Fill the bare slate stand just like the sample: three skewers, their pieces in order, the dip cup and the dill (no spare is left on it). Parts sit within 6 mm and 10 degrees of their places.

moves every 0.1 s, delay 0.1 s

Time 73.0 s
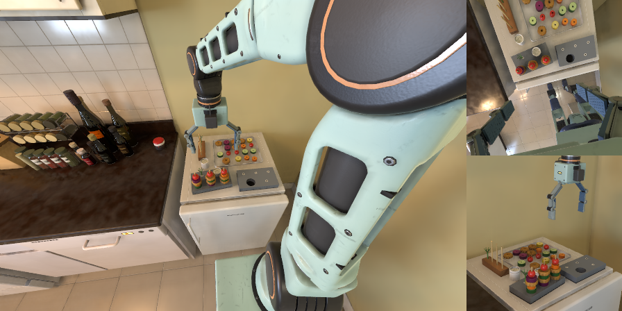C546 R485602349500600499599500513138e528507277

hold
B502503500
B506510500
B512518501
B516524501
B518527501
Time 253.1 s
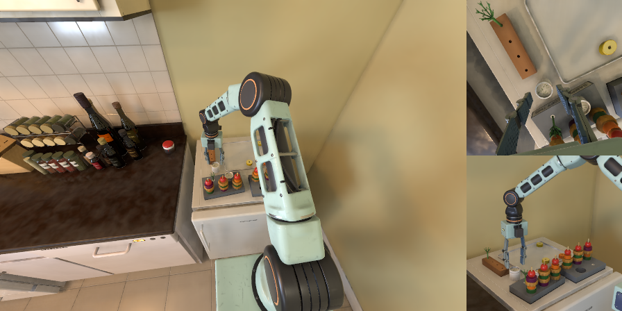C546 R476664392500600499600500495061e519545333

R500509500
R500513500
R500514500
R499513500
R499510500
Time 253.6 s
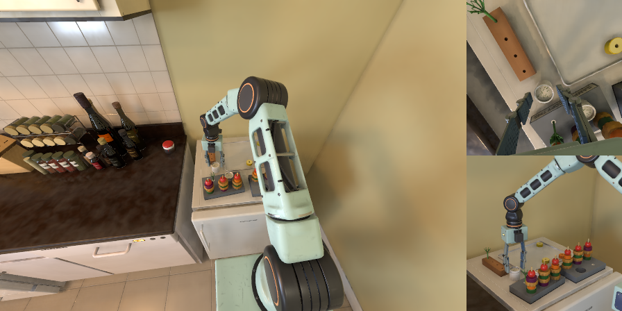C546 R476671392500600499600500495061e518548335

R500507500
hold
hold
R500499500500500500477
hold
R500500500
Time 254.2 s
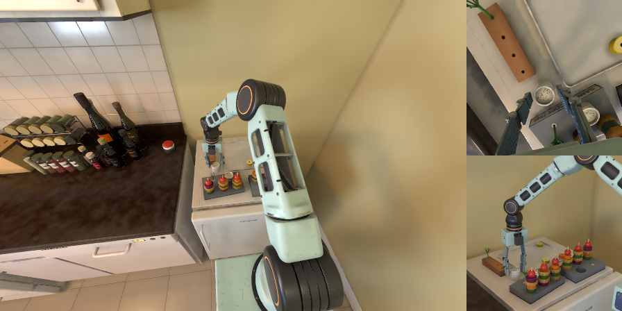C546 R476672392500600499600500495058e518549336

hold
hold
hold
hold
R500500500500500500490
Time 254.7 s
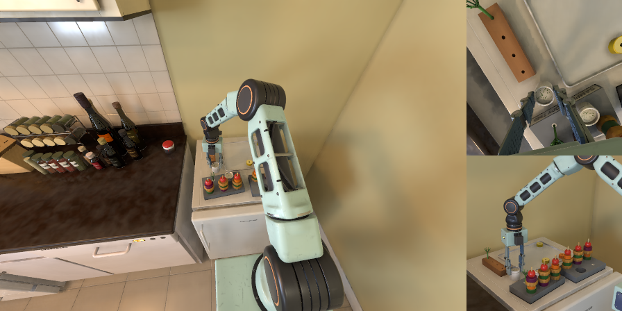C546 R476672392500600499600500495045e518549336

hold
hold
hold
hold
R500493500
R501484499
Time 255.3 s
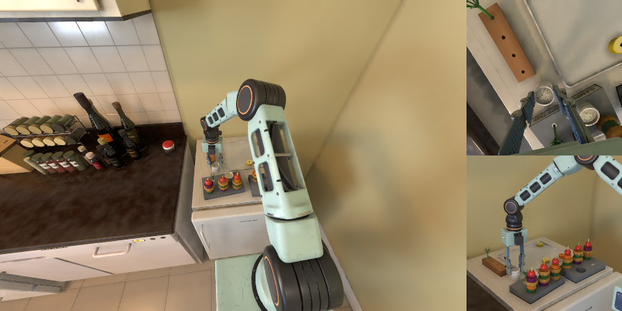C546 R476671392500600499600500495045e518548335

R507472496e511483491
R513465492
R521465490
R523472488499499500500
R518481490
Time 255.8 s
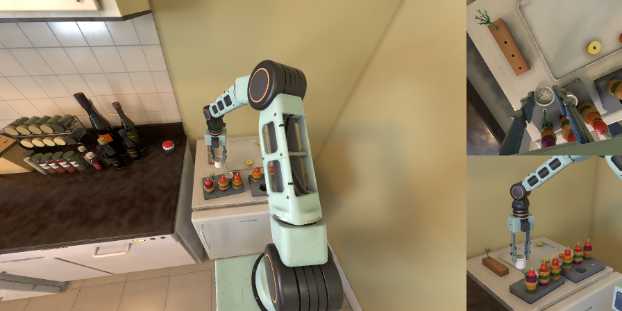C546 R485654387499600500600501495045e525536327

R511489494
R504495498
R501499499
R500500500
hold
R500499500
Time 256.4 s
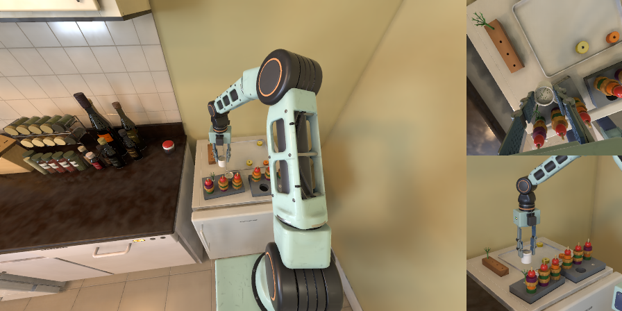C546 R487652386500600499600500495045e527533325

R503494498
R508487496
R519481490
R530478485500499500500
R537477481
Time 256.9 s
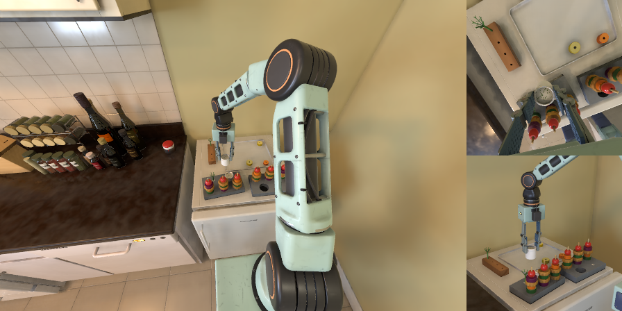C546 R497643381499600500600501496045e532526318

R541478478
R543482477499499499500
R545485476
R545488476499499500500
R545491476
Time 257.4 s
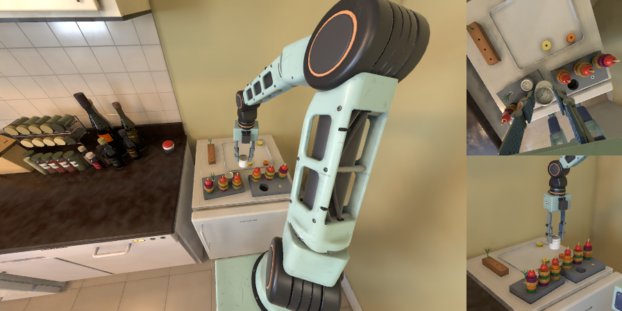C546 R518635370499600500600501498045e541515300

R545496477
R542502478499499499500e511493480
R534510482
R525519487
R514529493
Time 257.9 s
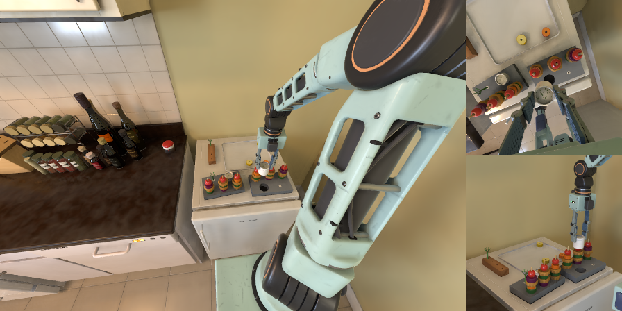C546 R539640359500600499600500499045e546512292

R505536497
R501537500
R500535500
R500528500
R500519500
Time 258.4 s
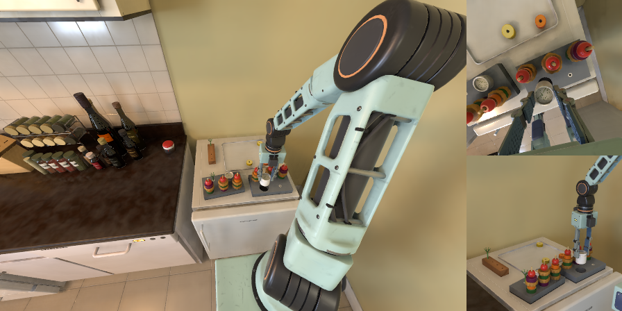C546 R540657359500600499600500499045e550518304

R500512500
R499508499
R500505500
R500502500
R500501500
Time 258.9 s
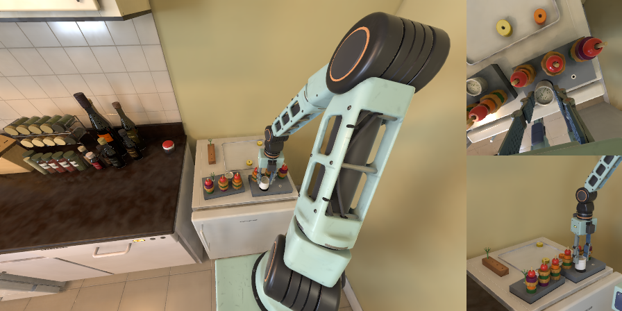C546 R540661359500600499600500499045e550520307

hold
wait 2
R501500499
R502502499
R502503499
R502504499
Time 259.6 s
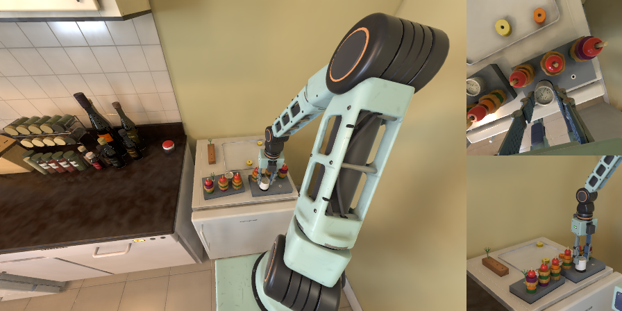C546 R540662358500600499600500499045e550521308

R501504500
R500503500
R500504500
R500505500
R500505500
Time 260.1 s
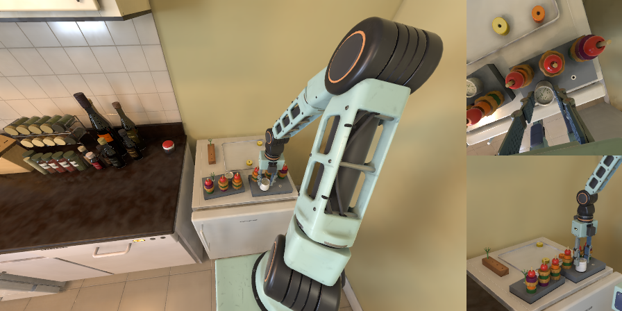C546 R541664358500600499600500499045e551522309

R500504500
hold
hold
hold
R500504500
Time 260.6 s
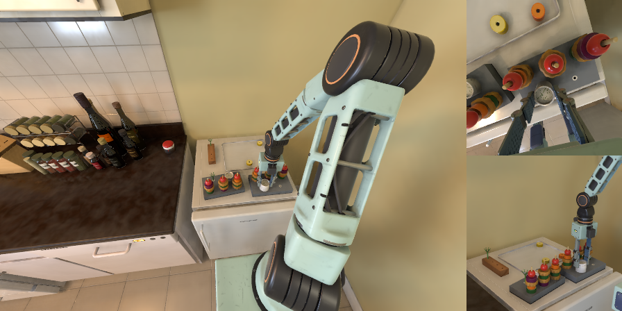C546 R540666358500600499600500499045e551523310

R500508500
R500509500
R500508500
R500506500
R500505500
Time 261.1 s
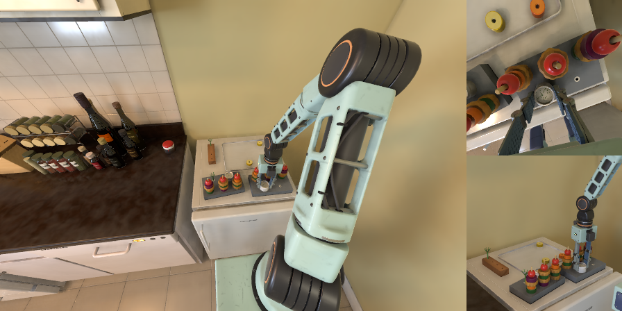C546 R540670358500600499600500499045e551525313

hold
hold
R500501500500500500514
R500501500500500500508
hold
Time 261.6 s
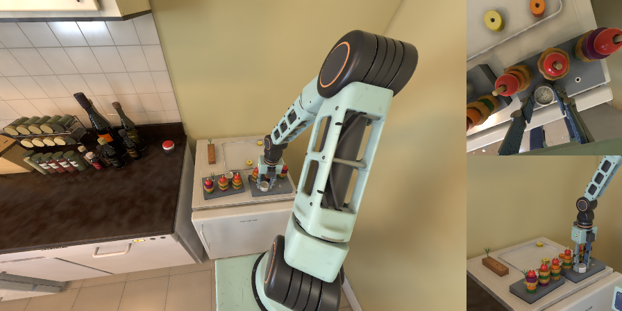C546 R540671358499600499600500499053e551525314

hold
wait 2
R500492500
R500483500
R500470500
R499461501
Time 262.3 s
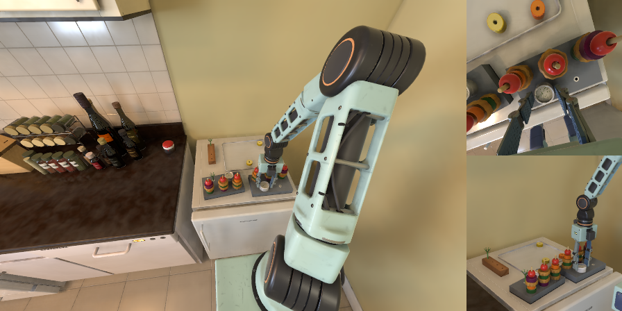C546 R540666358500600499600500499053e550521308

R494458506501500500500
R487461513501499500500
R478466523502498500500
R472472530503498500491e493499501
R467478534503499500500
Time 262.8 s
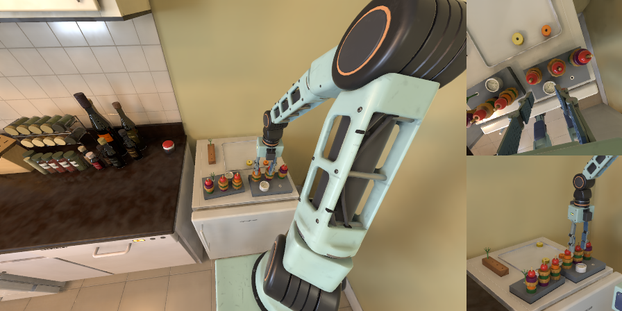C546 R533645366500600503600500501053e545515300

R465484536503499501500
R464489538504498501500
R464492538504498500500
R463494538504498500500
R463497539505498501500
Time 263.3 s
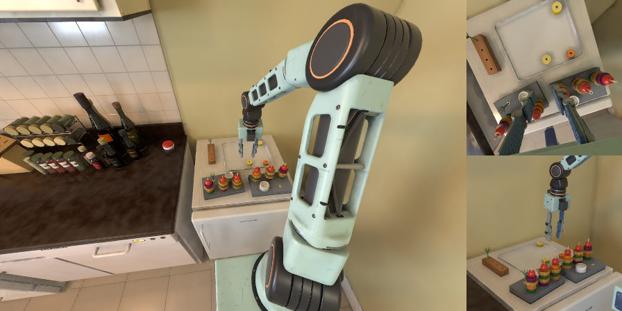C546 R512637388500600509600500504044e539521311

R463499539505498501500
R463500539505498500500
R463502538505498500500
R463505538505498501500
R464507538505498501500
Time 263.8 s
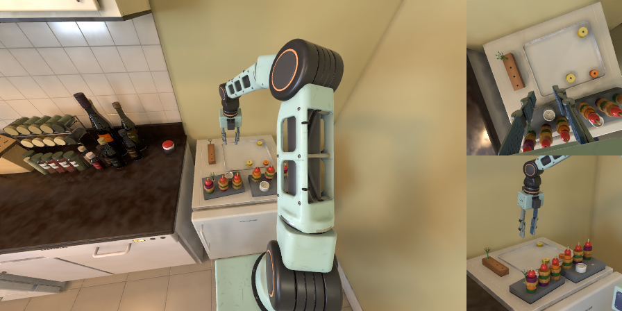C546 R492638409499599516600500508044e529533325

R464508539505498501500
R464510538505498501500
R464513538505498501500
R466517535505499500500
R470520532505499500500
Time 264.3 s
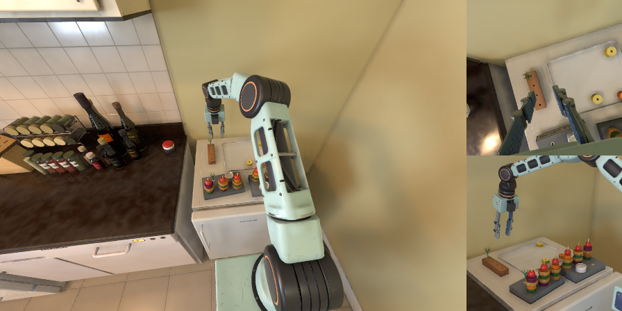C546 R474643427497597522599500511044e514554338

R477521526
R484521518503499501500
R491517511
R497511505
R500506502
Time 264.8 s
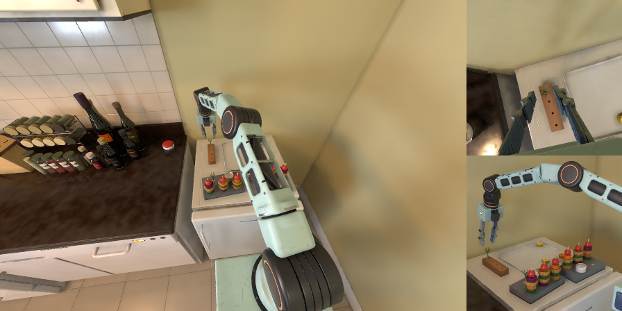C546 R464654437497596526599500512044e507570342

hold
hold
hold
R500503500
R500506501
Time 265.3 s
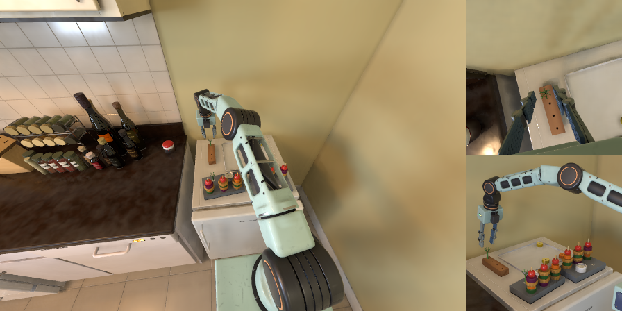C546 R464655438497596527599500512044e507569342

R500512501
R500515500
R500518500
R500517500
R500513500
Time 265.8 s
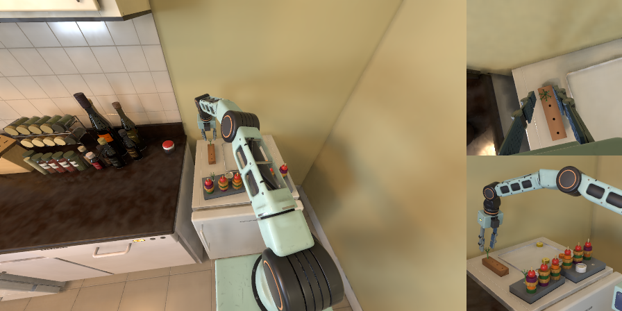C546 R464662438497596527599500512044e506573343

R500508500
hold
hold
R500500500500500500474
hold
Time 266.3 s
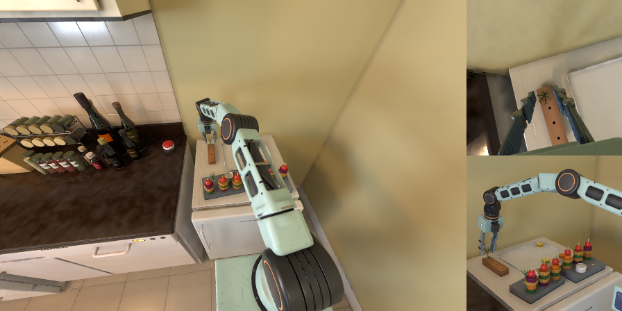C546 R464665438497596527599500512043e506574344

hold
hold
hold
hold
R500500500500500500493
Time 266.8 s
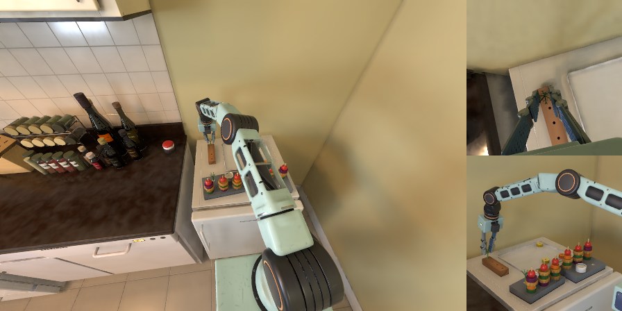C546 R464665438497596527599500512024e506575344

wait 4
R500492500
R500483499e504492500
R501471498
R505464497500501500500
R513459490500502500500
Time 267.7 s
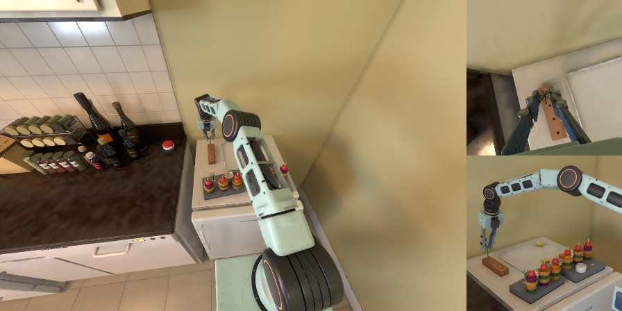C546 R465654437497596527599500511024e508567342

R522461482499504500500
R531465476499505500500
R536470472499506500500
R538476470499506500500
R540480468499506499500
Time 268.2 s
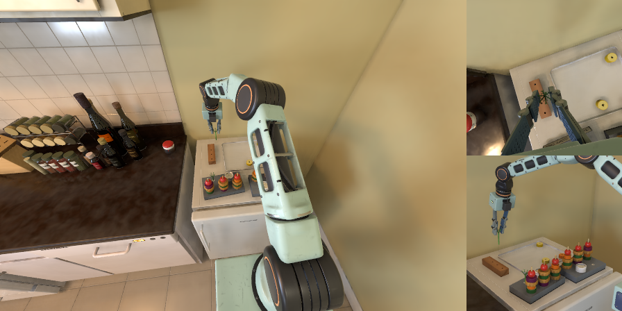C546 R481636424499596528600501502024e521540331

R541484467499507499500
R541486467499507500500
R541488468498507500500
R543490467498507500500
R543492466499507500500e518478469
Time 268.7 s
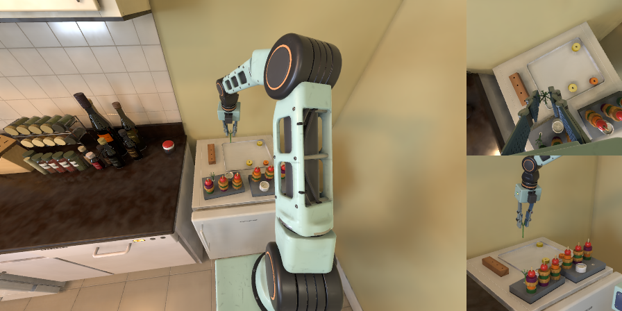C546 R504628406503596527599500489024e532522313

R542493467499508500500
R542494467499508499500
R543496467499507499500
R542497466499507500500
R543499466499507500500
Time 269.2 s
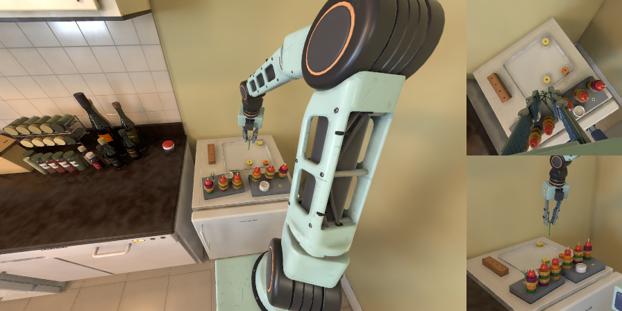C546 R528625388506596527597500476024e538512294

R543501467499506500500
R543503467499506500500
R543506466499506500500
R540510468499506499500
R536514472499505499500
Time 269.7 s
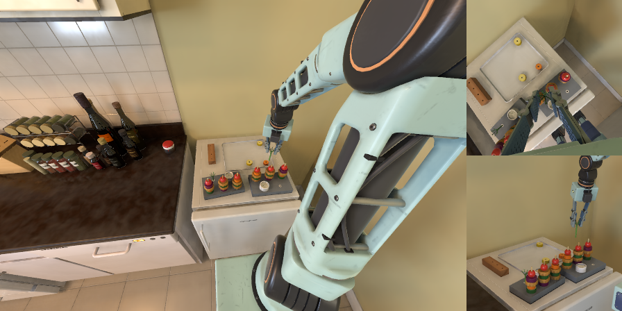C546 R551627370509596526594500465024e539508281

R530519476500504500500
R519526485500503500500
R509533493
R503537498
R500538499
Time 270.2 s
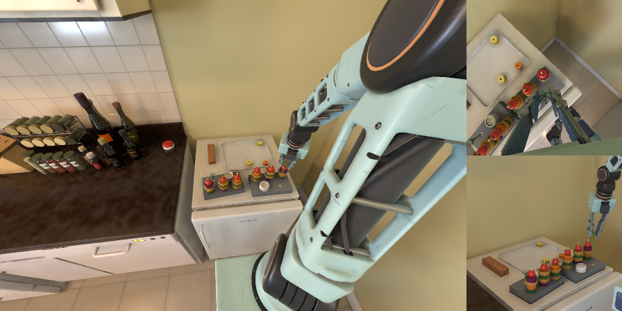C546 R560643362510596525592500461024e544510286

R500531500
R500522500
R500514500
R500509500
R500506500
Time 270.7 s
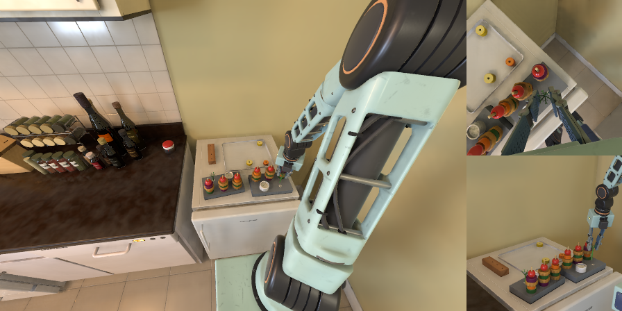C546 R560654362510596525592500461024e545514296

hold
R499501500
hold
R500501500
hold
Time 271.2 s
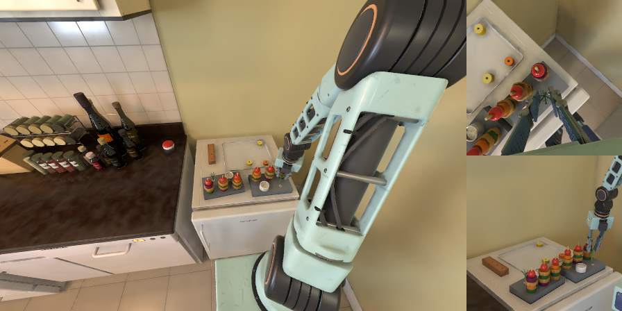C546 R560655362510596525592500461024e545514297

hold
hold
R502501497
R503502495
R504503495
R503504496
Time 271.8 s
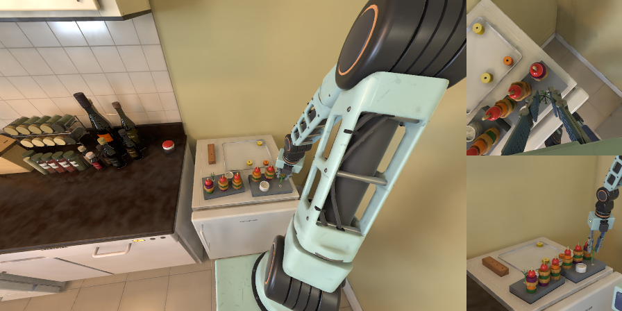C546 R561656361510596525592501461024e546514297

R502504498
R501503500
hold
hold
hold
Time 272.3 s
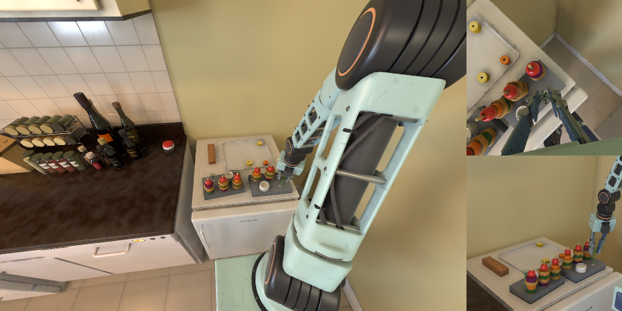C546 R562658360510596525592500461024e546514298

R500502500
R499505500
R499506500
R500505500
hold
hold
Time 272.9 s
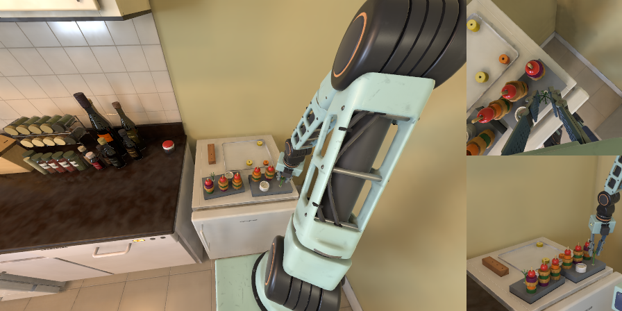C546 R562660360510596525592500461024e546515300

hold
R500504500
R500508500
R500510500
R500509500
R500507500
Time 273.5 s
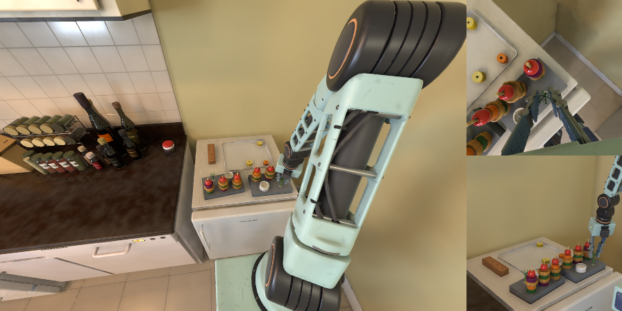C546 R562663360510596525592500461024e545517304

R500504500
hold
hold
R500501500500500500516
hold
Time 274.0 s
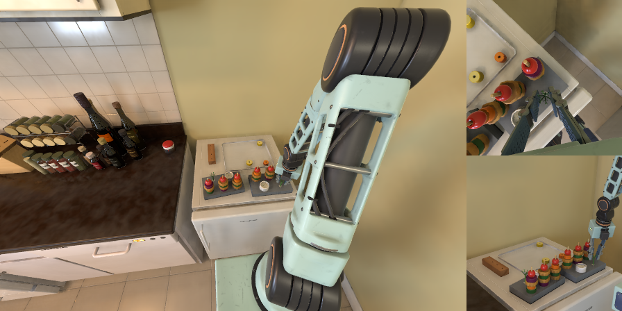C546 R562665360510596525592500461028e545518305

hold
hold
hold
hold
R500491500
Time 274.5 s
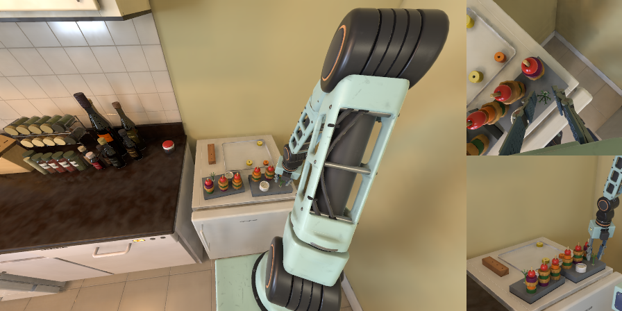C546 R562665360510596525592500461040e545518305

R500482499
R500469498498500500500
R499460495496500502500e509484462
R497452489493500503500e505484458
R496450482490500504540
